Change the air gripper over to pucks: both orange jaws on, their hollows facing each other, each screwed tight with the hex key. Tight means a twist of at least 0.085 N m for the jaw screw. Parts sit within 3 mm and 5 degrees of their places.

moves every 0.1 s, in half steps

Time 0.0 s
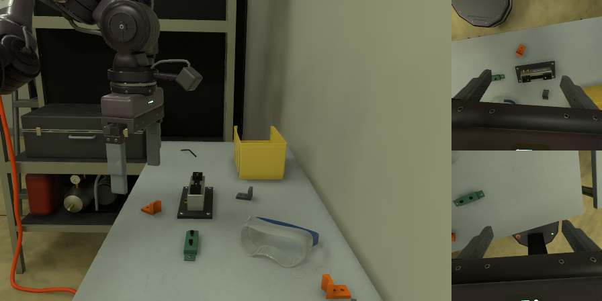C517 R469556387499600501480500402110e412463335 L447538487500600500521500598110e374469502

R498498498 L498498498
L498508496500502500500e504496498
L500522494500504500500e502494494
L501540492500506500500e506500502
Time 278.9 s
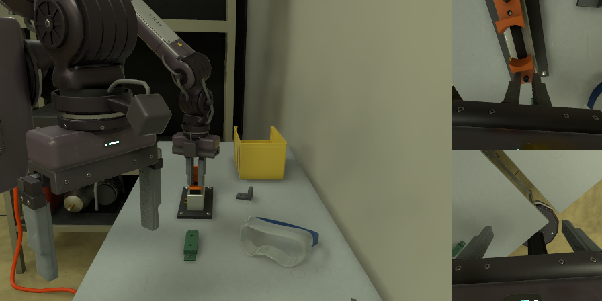C517 R471556336500600501439500421110e398463314 L483598480500600500596500472017e428476488

L496498500500448498500
L498498498500472498500
L496498498500492500500
hold
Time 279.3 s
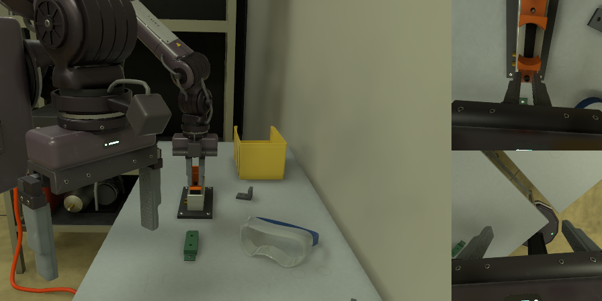C517 R471556336500600501439500421110e398463314 L483598480500600500600500503017e427477489

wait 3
L498498500
hold
hold
L498500500500500500497
hold
hold
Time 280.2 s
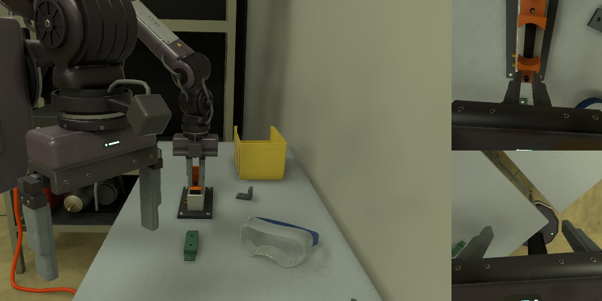C517 R472556336500600501439500421110e398463314 L483598480500600500600500502017e427477489

hold
L496498500500500500497
hold
L498498500500500500497
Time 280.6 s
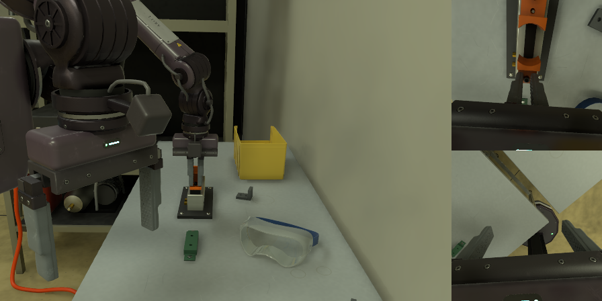C517 R471556336500600501439500421110e398463314 L483598480500600500600500502011e427477489

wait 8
L498498498
hold
hold
hold
hold
hold
hold
hold
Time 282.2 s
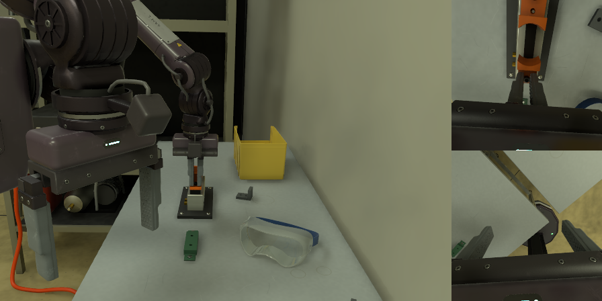C517 R471556336500600501439500421110e398463314 L483598480500600500600500502009e427477489

L498498500500510500500
L498498500500540500500
L498498500500566498500
L498498500500576498500
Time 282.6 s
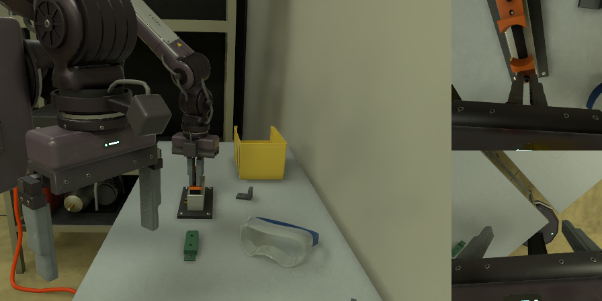C517 R471556336500600501439500421110e398463314 L483598480500600500594500467009e429476488

L498498500500578500500
L498498500500578500500
L498498498500576500500
L498498498500576500500
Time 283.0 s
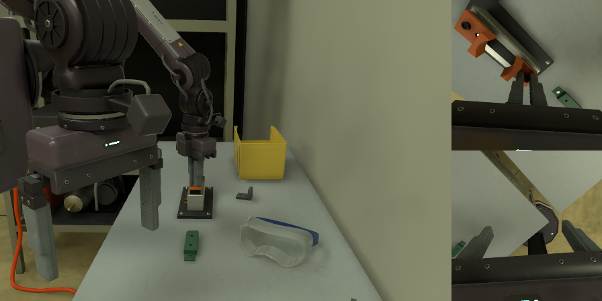C517 R472556336500600501439500421110e398463314 L483598480500600500565500424009e432472485

L498498500500578500500
L498498500500578500500
L498498500500576500500
L498498500500576498500
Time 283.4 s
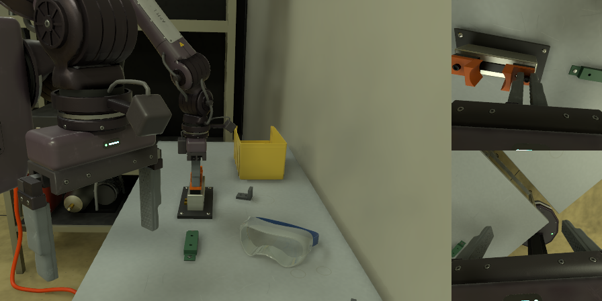C517 R471556336500600501439500421110e398463314 L483598479500600500504500400009e435469481

L498498500500578498500
L498498500500578500500
L498498500500578500500
L498498500500578500500
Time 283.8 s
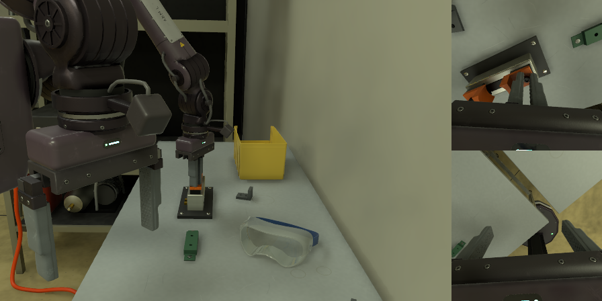C517 R472556336500600501439500421110e398463314 L483598479500600500447500415009e438466478

L498498500500576500500
L498498500500576500500
L498498500500578500500
L496498500500578500500
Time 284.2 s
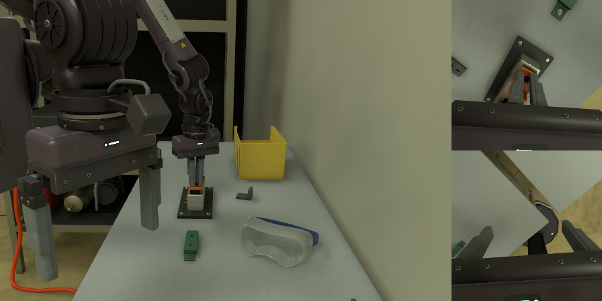C517 R471556336500600501439500421110e398463314 L483598479500600500408500460009e442463474

L496498500500576500500
L496498500500566500500
L498498500500538500500
hold
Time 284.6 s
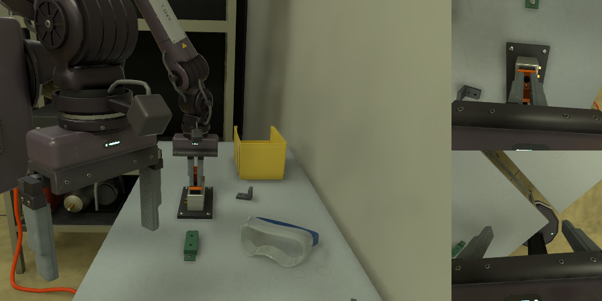C517 R472556336500600501439500421110e398463314 L483598479500600500400500498009e445462470

hold
L498498500500500500508
hold
hold
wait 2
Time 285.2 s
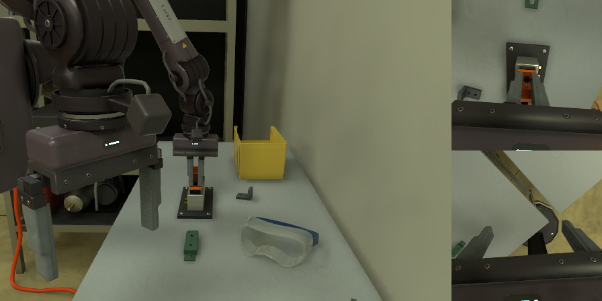C517 R472556336500600501439500421110e398463314 L483598479499600500400499498017e445462470

hold
hold
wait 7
L496498500500492500500
L496498500500470500500
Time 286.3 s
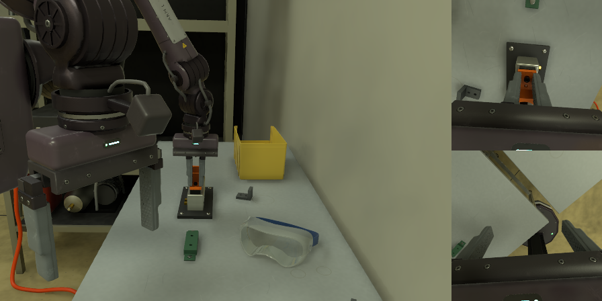C517 R472556336500600501439500421110e398463314 L483598479499600500400499496017e444462470

L496498498500448500500
L498498500500440500500
L498500500500440500500
L498500500500440498500
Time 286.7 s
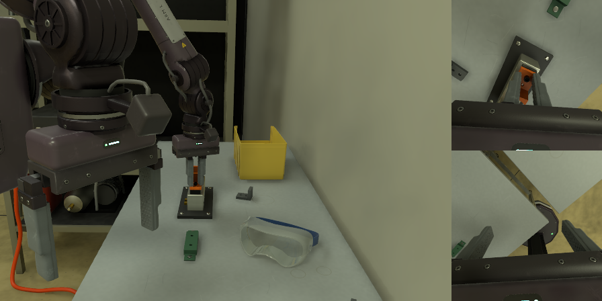C517 R471556336500600501439500421110e398463314 L483598479499600500411499455017e442463473

L498498500500440498500
L498498498500440500500
L498498498500440500500
L498498498500442500500
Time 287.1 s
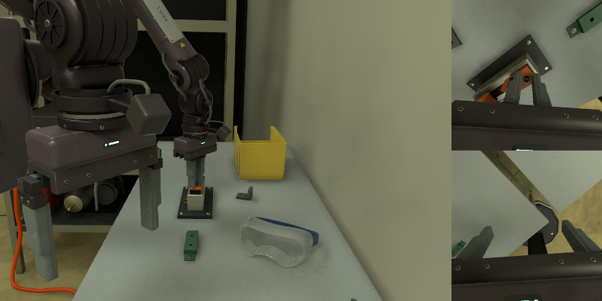C517 R471556336500600501439500421110e398463314 L483598479500600499441500419017e439465476

L498498500500442500500
L498498500500440500500
L496498500500440500500
L496498500500440500500
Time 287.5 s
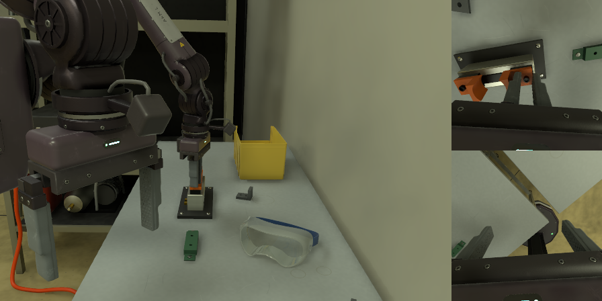C517 R472556336500600501439500421110e398463314 L483598479500600499477499403017e436467479

L498498500502440500500
L498498500502440500500
L496498500500440500500
L496500500500440500500
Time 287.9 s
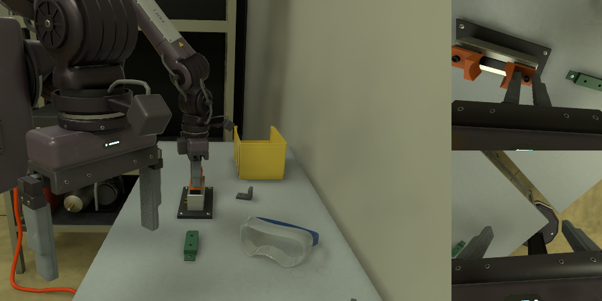C517 R472556336500600501439500421110e398463314 L483598480500600500529500404017e434469481

L498500500500440500500
L498498498500440500500
L498498500500442500500
L498498498500442500500
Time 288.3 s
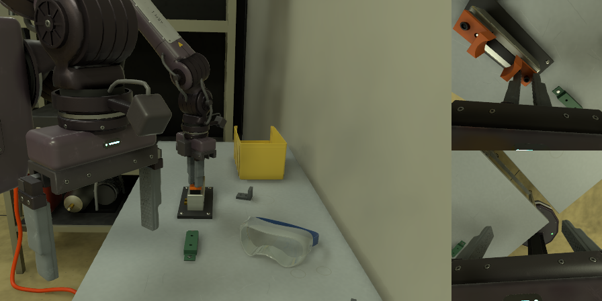C517 R472556336500600501439500421110e398463314 L483598480500600500569500427017e432471484

L496498500500440500500
L498498500500440500500
L498498500500440500500
L498498498500440498500
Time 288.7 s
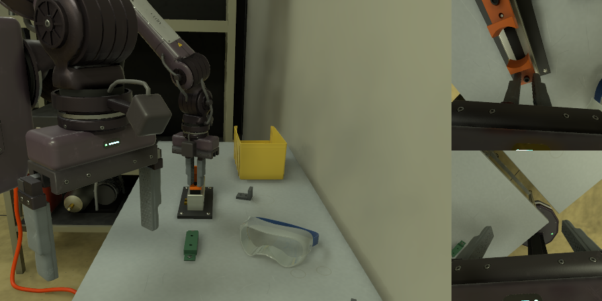C517 R471556336500600501439500421110e398463314 L483598480500600500594500466017e430473486

L496498500500440500500
L498498500500448500500
L498498500500470500500
hold
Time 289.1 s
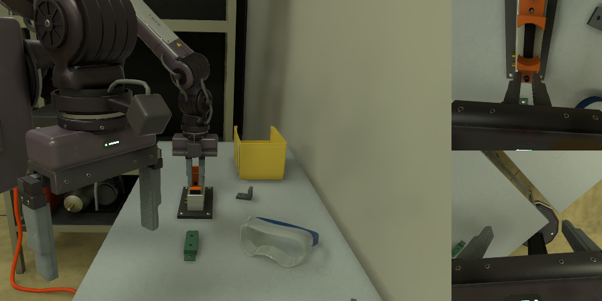C517 R471556336500600501439500421110e398463314 L483598480500600500600500502017e428475488

hold
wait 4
L498500498500500500497
hold
hold
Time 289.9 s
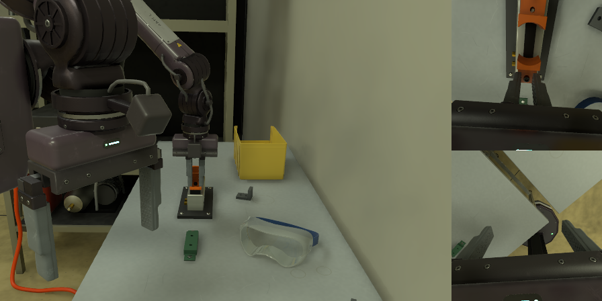C517 R472556336500600501439500421110e398463314 L483598480500600500600500502015e429475488

L496498500500500500497
hold
L496498500500500500497
hold
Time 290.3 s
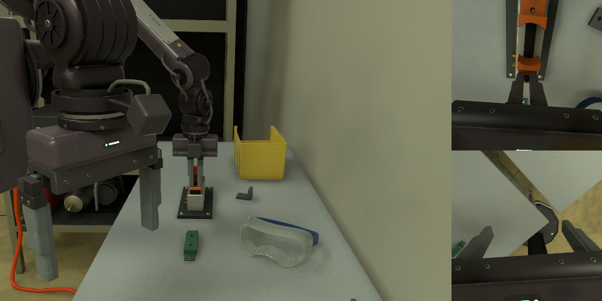C517 R472556336500600501439500421110e398463314 L483598480500600500600500502009e429475488

L498498500500500500497
hold
hold
hold
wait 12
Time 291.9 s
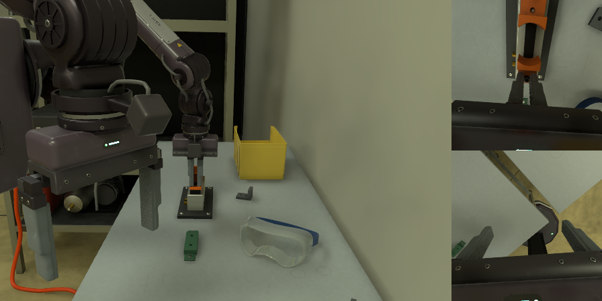C517 R471556336500600501439500421110e398463314 L483598480500600500600500502008e429475488

L498498500502510498500
L498498500502540498500
L498498500500566500500
L498498500500576500500
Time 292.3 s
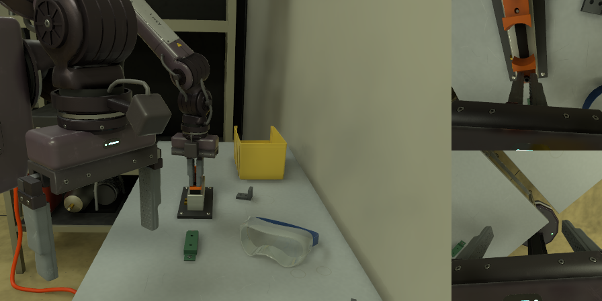C517 R471556336500600501439500421110e398463314 L483598480500600500597500474008e430474486

L498498500500578500500
L498498500500578500500
L498498500500578500500
L498498500500576498500
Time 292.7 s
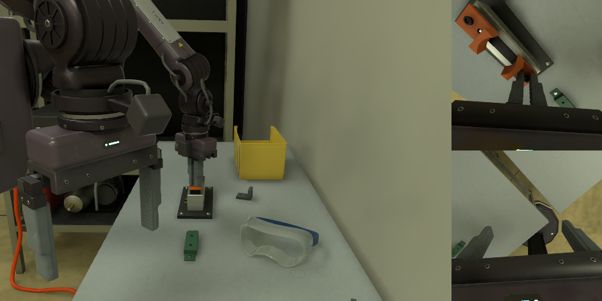C517 R471556336500600501439500421110e398463314 L483598480500600500570500429008e433470483

L498498500500576498500
L496498500500578500500
L496498500500578500500
L496498500500576500500
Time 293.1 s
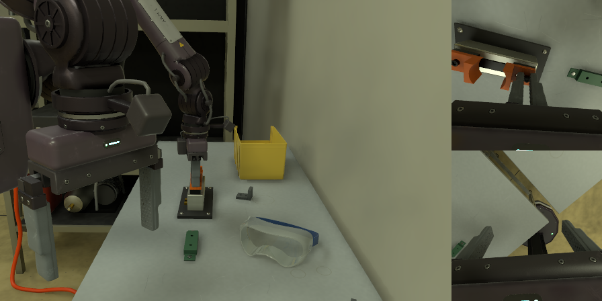C517 R472556336500600501439500421110e398463314 L483598479500600499511499401008e436467480

L496498500500576500500
L498498500500578500500
L498498500500578500500
L498498500500578498500
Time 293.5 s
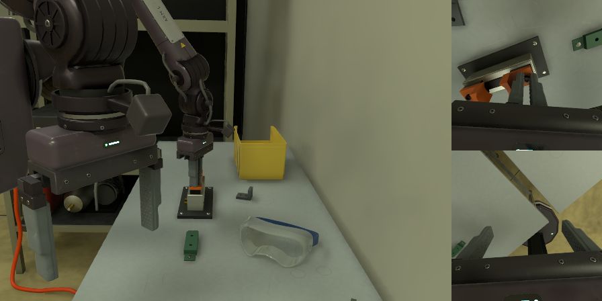C517 R471556336500600501439500421110e398463314 L483598479499600500453499412008e440465476

L498498500500576498500
L498498500500576500500
L498498500500578500500
L498498500500578500500
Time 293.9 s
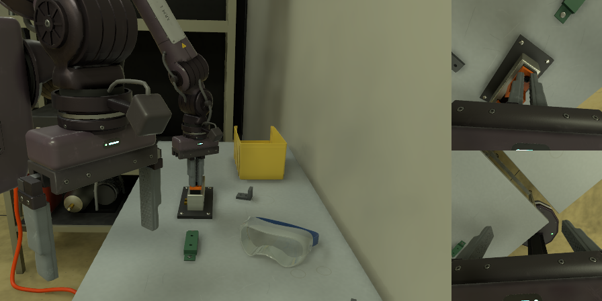C517 R472556336500600501439500421110e398463314 L483598479500600499411500454008e444462472

L498498500500576500500
L498498500500566500500
L496498500500538500500
hold
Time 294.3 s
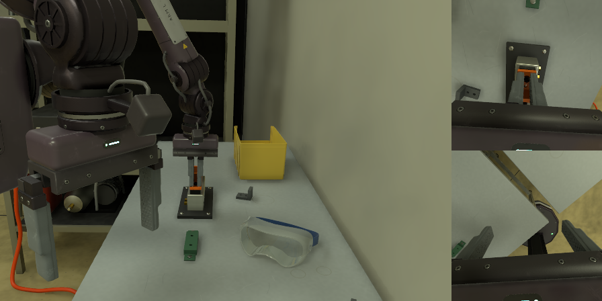C517 R472556336500600501439500421110e398463314 L483598479499600500400499498008e447461468

hold
L496498500500500500508e493506510
hold
hold
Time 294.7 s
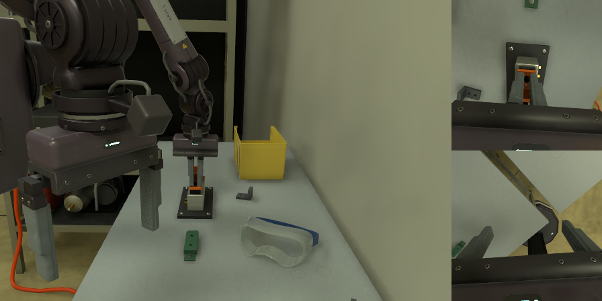C517 R472556336500600501439500421110e398464314 L483598479499600500400499499008e445462469

hold
L498498498
hold
hold
